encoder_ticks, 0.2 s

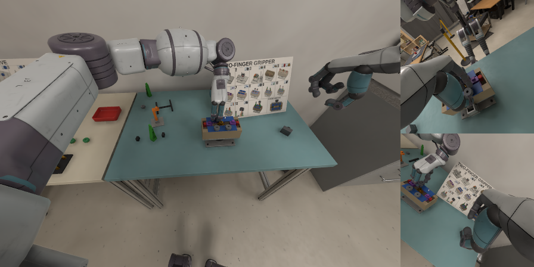R joints 122 77 -82 125 84 -67 25, 614 -299 299, 0 0 -100, 90 43 0, 13, tips 24 34 133, 26 82 135, 9 54 93. L joints 115 25 -97 80 126 -97 -110, 674 31 131, -2 1 -100, 97 25 -2, 22, tips 21 -36 153, 34 -78 154, 9 -78 155. Torso joints 458. Base. Head 11 51. Camera 203 13 560, 62 12 -77, 18 -98 0
3441,2924,1110,3471,3006,1287,2336,13,24,34,133,26,82,135,9,54,93,3358,2329,945,2958,3486,944,799,22,21,-36,153,34,-78,154,9,-78,155,458,0,0,2048,2169,2625

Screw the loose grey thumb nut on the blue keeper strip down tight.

3439,2925,1108,3471,3005,1288,2336,14,24,34,133,25,82,135,9,54,93,3355,2413,950,3033,3509,1142,1062,26,22,-34,153,34,-80,154,9,-80,154,459,0,0,2048,2169,2625
